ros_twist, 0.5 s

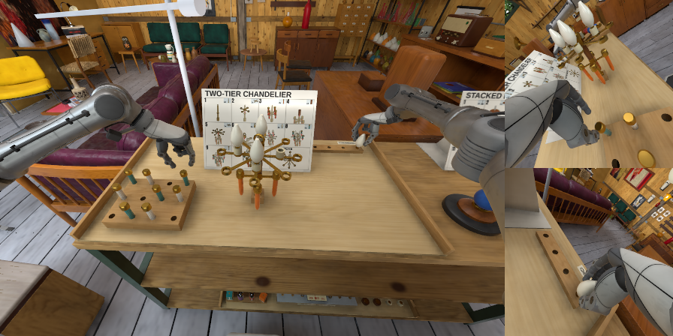R 846 -432 865, 0 0 -100, 87 50 0, 26, tips 15 28 134, 26 71 135, 6 70 135, -11 44 66. L 582 245 938, 0 0 -100, -26 97 0, 21, tips 14 -25 135, 16 -78 136, 7 -47 80, -11 -44 71. Base. Camera 140 3 1333, 74 3 -68, 4 -100 0

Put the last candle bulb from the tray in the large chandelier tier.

right_twist: {linear: {x: -0.050, y: 0.064, z: 0.128}, angular: {x: 0.00, y: 0.00, z: 0.43}}
right_gripper: {position: 0.012}
right_thumb: {thumb_x: 0.000, thumb_y: 0.000, thumb_z: -0.002}
right_index: {index_x: 0.000, index_y: 0.000, index_z: 0.000}
right_middle: {middle_x: 0.000, middle_y: 0.000, middle_z: 0.000}
right_ring: {ring_x: 0.000, ring_y: 0.003, ring_z: -0.008}
left_twist: {linear: {x: 0.000, y: 0.000, z: 0.000}, angular: {x: 0.00, y: 0.00, z: 0.00}}
left_gripper: {position: 0.021}
left_thumb: {thumb_x: 0.000, thumb_y: 0.000, thumb_z: 0.000}
left_index: {index_x: 0.000, index_y: 0.000, index_z: 0.000}
left_middle: {middle_x: 0.000, middle_y: 0.000, middle_z: 0.000}
left_ring: {ring_x: 0.000, ring_y: 0.000, ring_z: 0.000}
cmd_vel: {linear: {x: 0.000, y: 0.000}, angular: {z: 0.000}}
